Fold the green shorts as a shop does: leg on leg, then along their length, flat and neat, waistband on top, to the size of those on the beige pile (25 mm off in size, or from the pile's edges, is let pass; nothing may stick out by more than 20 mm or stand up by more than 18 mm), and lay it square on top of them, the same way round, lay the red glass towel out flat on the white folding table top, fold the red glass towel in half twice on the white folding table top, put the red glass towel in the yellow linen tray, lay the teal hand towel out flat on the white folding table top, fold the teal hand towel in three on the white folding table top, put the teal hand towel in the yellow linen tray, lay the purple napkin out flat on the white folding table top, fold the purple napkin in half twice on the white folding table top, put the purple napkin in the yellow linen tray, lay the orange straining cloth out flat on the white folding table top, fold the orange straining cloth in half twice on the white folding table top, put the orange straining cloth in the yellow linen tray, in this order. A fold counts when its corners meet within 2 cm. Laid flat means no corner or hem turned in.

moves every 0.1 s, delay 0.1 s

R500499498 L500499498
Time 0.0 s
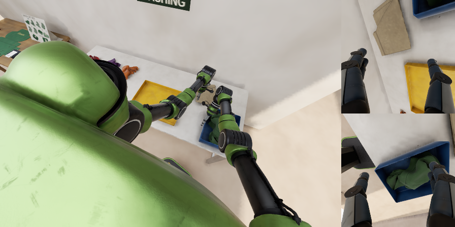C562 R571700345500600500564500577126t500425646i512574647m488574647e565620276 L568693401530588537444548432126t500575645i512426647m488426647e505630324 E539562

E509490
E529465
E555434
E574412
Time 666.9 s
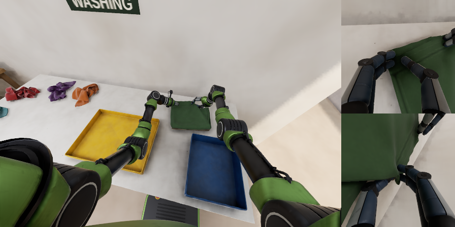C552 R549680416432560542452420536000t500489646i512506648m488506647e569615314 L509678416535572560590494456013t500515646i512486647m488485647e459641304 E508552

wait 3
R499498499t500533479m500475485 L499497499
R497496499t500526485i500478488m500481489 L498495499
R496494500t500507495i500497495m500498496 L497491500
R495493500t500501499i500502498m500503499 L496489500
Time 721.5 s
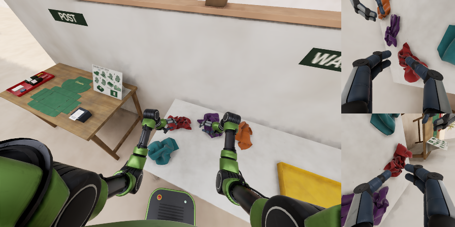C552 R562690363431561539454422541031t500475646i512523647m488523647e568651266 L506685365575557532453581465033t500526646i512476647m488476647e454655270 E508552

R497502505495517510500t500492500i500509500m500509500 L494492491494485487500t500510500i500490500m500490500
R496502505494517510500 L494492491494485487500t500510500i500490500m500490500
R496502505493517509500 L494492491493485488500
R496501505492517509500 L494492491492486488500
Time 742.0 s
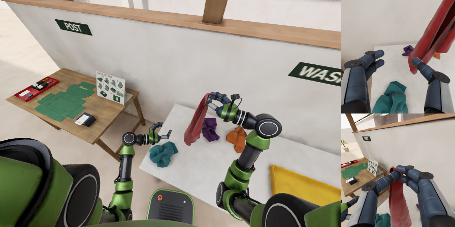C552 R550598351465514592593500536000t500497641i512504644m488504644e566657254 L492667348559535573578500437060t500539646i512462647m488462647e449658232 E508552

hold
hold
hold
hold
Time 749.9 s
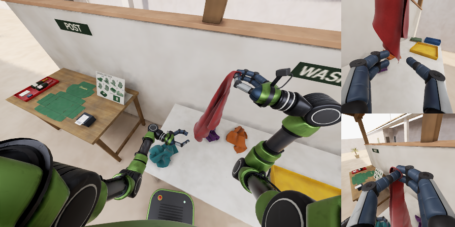C552 R565563346456503590590500544000t500497641i512504644m488504644e588642278 L530681342599508513513500401035t500526645i512474646m488474646e453655270 E508552

L512481492500502499500t500502501i500499501m500499501
L514483493500503498500t500501500i500500501m500501500
L516484494501503498500i500499501m500500501
L518486495501503498500
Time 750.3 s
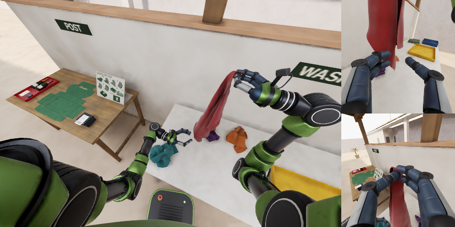C552 R565563346456503590590500544000t500497641i512504644m488504644e588642278 L534674339599507510510500401033t500525645i512475647m488475646e454655268 E508552

L518488496500503499500i500501499
L516490497500503499500
L512492498
L507495499t500499500
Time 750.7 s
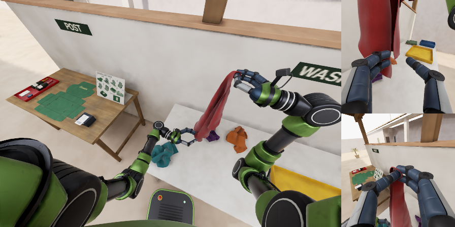C552 R565563346456503590590500544000t500497641i512504644m488504644e588642278 L540670338600506506506500400033t500526645i512476646m488476647e456654270 E508552

L503498499
hold
hold
hold
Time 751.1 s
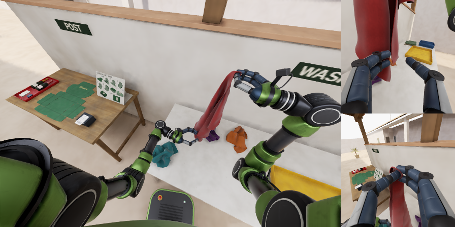C552 R565563346456503590590500544000t500497641i512504644m488504644e587642278 L542669338600505506506500400032t500525645i512476646m488476647e456654271 E508552

hold
L500499501
L501499502
L504499503
L507500503
L510500502
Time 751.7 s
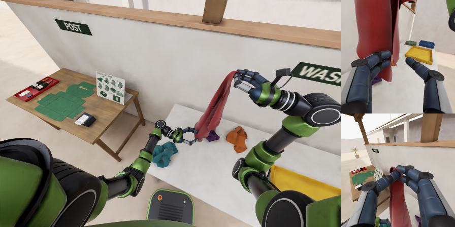C552 R565563346456503590590500544000t500497641i512504644m488504644e588642278 L543669339600505506506500400032t500525645i512476646m488476647e457654272 E508552

L511500500
L511500498
L510500498
L509500498
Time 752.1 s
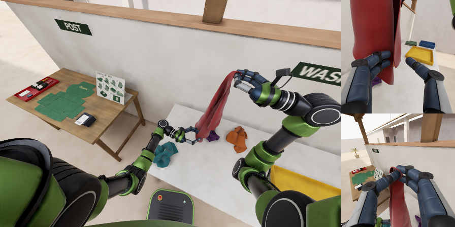C552 R565563346456503590590500544000t500497641i512504644m488504644e588642278 L547669339600505506506500400032t500525645i512476646m488476647e458653274 E508552

L506499498
L503499498
hold
hold
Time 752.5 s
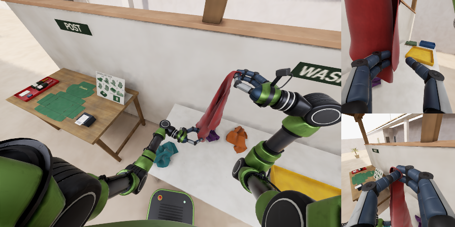C552 R565563346456503590590500544000t500497641i512504644m488504644e587642278 L550670339600505506506500400032t500525645i512476646m488476647e459653274 E508552

hold
hold
hold
hold
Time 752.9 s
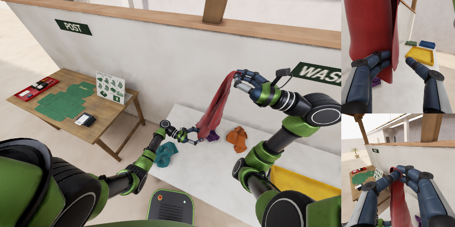C552 R565563346456503590590500544000t500497641i512504644m488504644e587642278 L550669339600505506506500400032t500525645i512476646m488476647e459653274 E508552

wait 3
Lt500496501i500504501m500506500
hold
Lt500496500i500504500
Lt500494500i500506500m500506500
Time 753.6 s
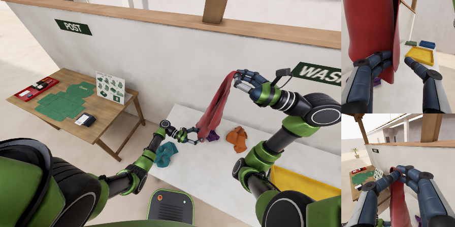C552 R565563346456503590590500544000t500497641i512504644m488504644e587642278 L550669339600505506506500400025t500522646i512479647m488480647e459653274 E508552

Lt500494500i500506500m500506500
Lm500506500
Lt500494500i500506500m500506500
Lt500494500i500506500m500506500
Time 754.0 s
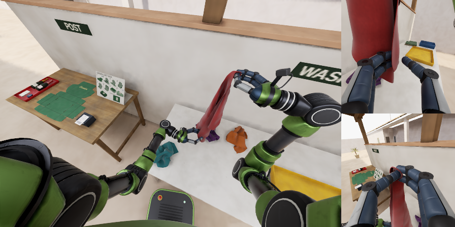C552 R565563346456503590590500544000t500497641i512504644m488504644e587642278 L550669339600505506506500400013t500516646i512485647m488486647e459653274 E508552

Lt500494500i500506500m500506500
Lt500494500i500506500m500506500
Lt500494500i500506500m500506500
Lt500494500i500506500m500506500
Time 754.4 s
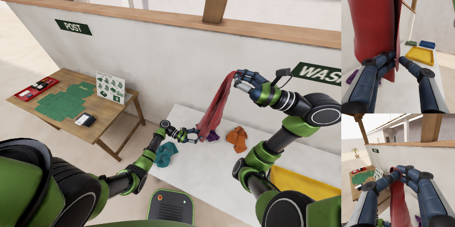C552 R565563346456503590590500544000t500497641i512504644m488504644e587642278 L550669339600505506506500400000t500509646i512491647m488493647e459653274 E508552

Lt500494499i500506499m500506499
Lt500493499i500507499m500506499
Lt500487494i500510496m500511495
Lt500476486i500519490m500520489
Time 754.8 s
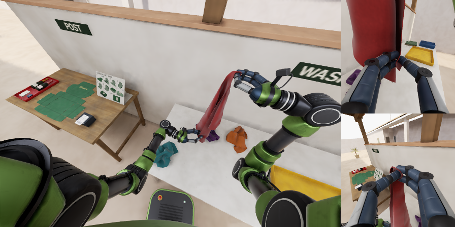C552 R565563346456503590590500544000t500497641i512504644m488504644e587642278 L550669339600505506506500400000t500507647i512494648m488494649e459653274 E508552

Lt500466476i500528483m500529482
Lm500529483
hold
hold
hold
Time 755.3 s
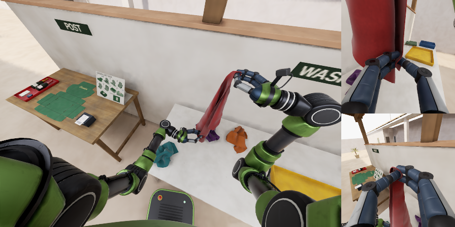C552 R565563346456503590590500544000t500497641i512504644m488504644e587642278 L550669339600505506506500400000t500504645i512495647m488496647e459653274 E508552

hold
hold
hold
hold
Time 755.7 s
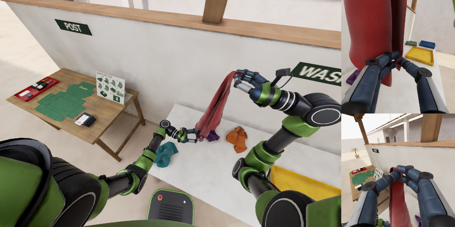C552 R565563346456503590590500544000t500497641i512504644m488504644e587642278 L550669339600505506506500400000t500504645i512495647m488496647e459653274 E508552

hold
hold
hold
hold
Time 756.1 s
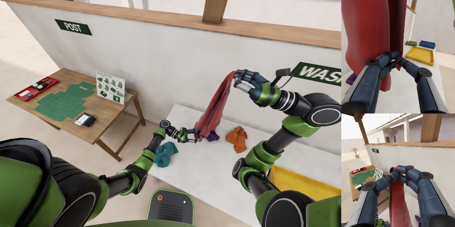C552 R565563346456503590590500544000t500497641i512504644m488504644e587642278 L550669339600505506506500400000t500504645i512495647m488496647e459653274 E508552

hold
hold
hold
R499500501501501498500 L494497503502499500500
R499501503502502495500 L488494507504497502500
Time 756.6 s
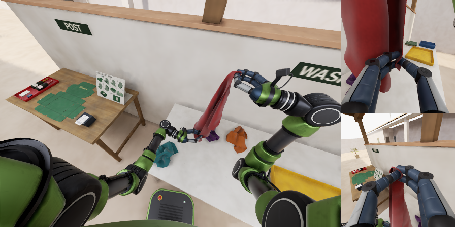C552 R565563346456503590590500544000t500497641i512504644m488504644e587642278 L550669339600505506506500400000t500504645i512495647m488496647e459653274 E508552

R500502507504504492500 L479490512506494503500
R500503509505505490500 L473487516508491504500
R501504511506506489500m500482490 L469485518509489505500
R498499498500500500500t500520487 L499499499500500500500
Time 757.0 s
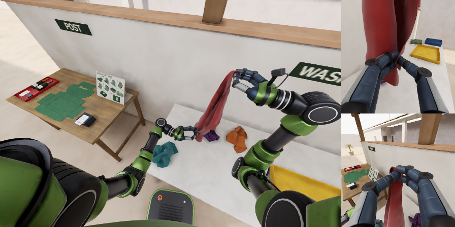C552 R566564348460503591591492540000t500497641i512504644m488504644e587641279 L543666344599508514513508401000t500504645i512496647m488496647e457654272 E508552

hold
hold
hold
hold
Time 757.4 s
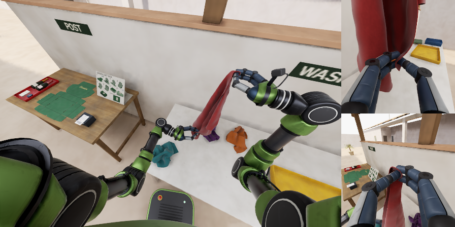C552 R565567347460503592591492540000t500497641i512504644m488504644e586644277 L543670341599508512511507401000t500504645i512496647m488496647e456657271 E508552

hold
L498499498
hold
hold
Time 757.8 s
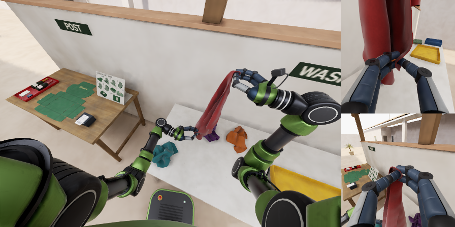C552 R565564348460503592591492540000t500497641i512504644m488504644e587641279 L544667343599508512511507401000t500504645i512496647m488496647e457654272 E508552

hold
hold
hold
hold
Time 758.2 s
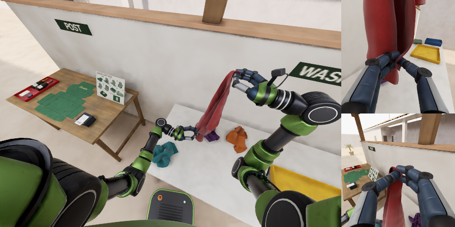C552 R566564349460503592591492540000t500497641i512504644m488504644e587641279 L544667343599508512511507401000t500504645i512496647m488496647e457654272 E508552

hold
hold
hold
hold
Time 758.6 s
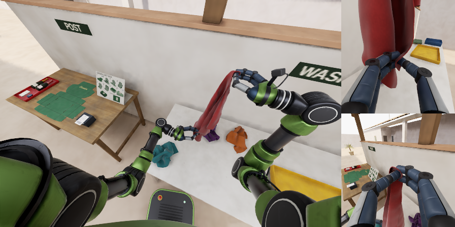C552 R565564349460503592591492540000t500497641i512504644m488504644e587641279 L544667343599508512511507401000t500504645i512496647m488496647e457654272 E508552

hold
hold
hold
hold
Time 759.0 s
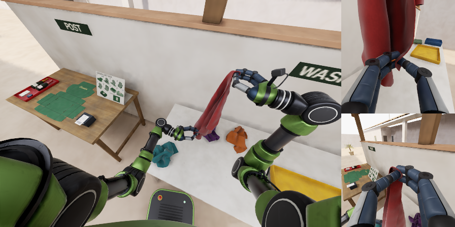C552 R565564349460503592591492540000t500497641i512504644m488504644e587641279 L544667343599508512511507401000t500504645i512496647m488496647e457654272 E508552

hold
hold
hold
hold
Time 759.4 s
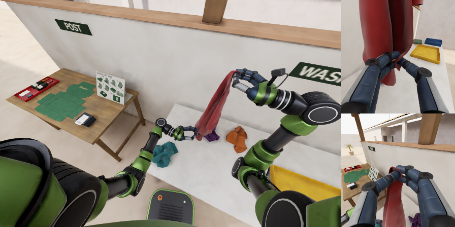C552 R565564349460503592591492540000t500497641i512504644m488504644e587641279 L544667343599508512511507401000t500504645i512496647m488496647e457654272 E508552

hold
hold
hold
hold
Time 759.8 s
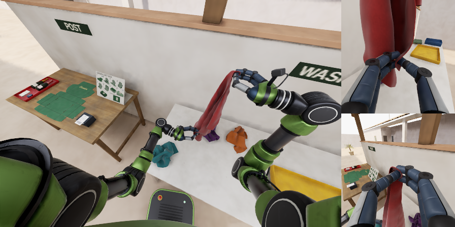C552 R565564349460503592591492540000t500497641i512504644m488504644e587641279 L544667343599508512511507401000t500504645i512496647m488496647e457654272 E508552

hold
hold
hold
hold
